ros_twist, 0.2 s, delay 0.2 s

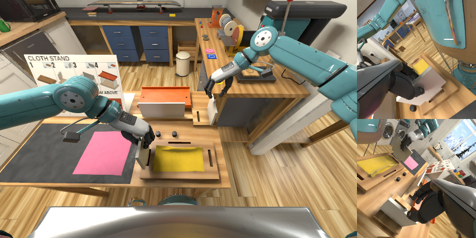R 534 -161 173, 0 0 -100, -1 100 0, 29, tips 15 25 124, 24 69 125, 6 69 125. L 317 123 145, -8 0 -100, 1 100 0, 5, tips 16 -36 125, 24 -56 125, 7 -55 125. Base. Head 0 53. Camera 140 0 520, 60 0 -80, 0 -100 0

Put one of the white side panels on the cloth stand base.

right_twist: {linear: {x: 0.000, y: 0.000, z: 0.000}, angular: {x: 0.00, y: 0.00, z: 0.00}}
right_gripper: {position: 0.029}
right_thumb: {thumb_x: 0.000, thumb_y: 0.000, thumb_z: 0.000}
right_index: {index_x: 0.000, index_y: 0.000, index_z: 0.000}
right_middle: {middle_x: 0.000, middle_y: 0.000, middle_z: 0.000}
left_twist: {linear: {x: 0.005, y: -0.002, z: -0.016}, angular: {x: 0.00, y: 0.00, z: 0.00}}
left_gripper: {position: 0.000}
left_thumb: {thumb_x: 0.000, thumb_y: 0.000, thumb_z: 0.000}
left_index: {index_x: 0.000, index_y: 0.000, index_z: 0.000}
left_middle: {middle_x: 0.000, middle_y: 0.000, middle_z: 0.000}
cmd_vel: {linear: {x: 0.000, y: 0.000}, angular: {z: 0.00}}
head: {pan: 0.00, tilt: 0.00}
